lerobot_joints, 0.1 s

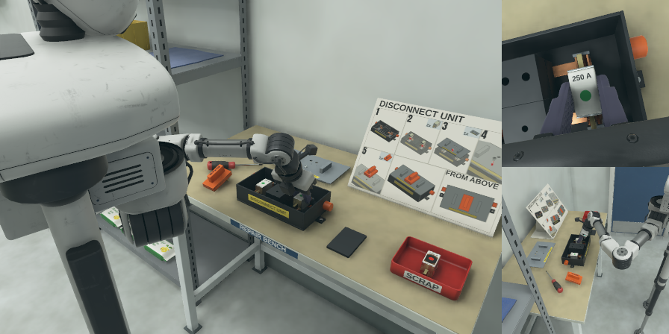R joints -80 82 90 129 -58 -82 115, 705 130 57, 47 13 -87, 27 -96 1, 27. Torso joints 644. Base. Camera 100 -541 649, 47 74 -48, 83 -55 -3
{"j1.pos": -80.4, "j2.pos": 82.3, "j3.pos": 90.1, "j4.pos": 128.8, "j5.pos": -57.8, "j6.pos": -81.6, "j7.pos": 115.0, "grip.pos": 25, "t1.pos": 644.2, "forward.pos": 0.0, "left.pos": 0.0, "turn_left.pos": 0.0}

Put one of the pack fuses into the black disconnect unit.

{"j1.pos": -80.6, "j2.pos": 81.4, "j3.pos": 91.5, "j4.pos": 128.6, "j5.pos": -56.3, "j6.pos": -80.9, "j7.pos": 115.0, "grip.pos": 0, "t1.pos": 644.2, "forward.pos": -0.1, "left.pos": 0.0, "turn_left.pos": 0.0}
